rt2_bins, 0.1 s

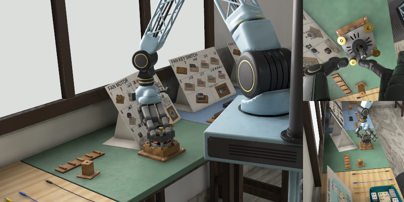R 566 -246 918, 0 0 -100, -73 69 0, 25, tips 0 -25 158, 30 124 157, 0 23 160, -30 124 158. Base. Camera -180 1258 1524, 42 -86 -29, -91 -42 -6

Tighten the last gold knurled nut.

0 128 128 128 128 128 133 213 128 128 128 128 128 128 128 128 128 128 128 128 128 128 128
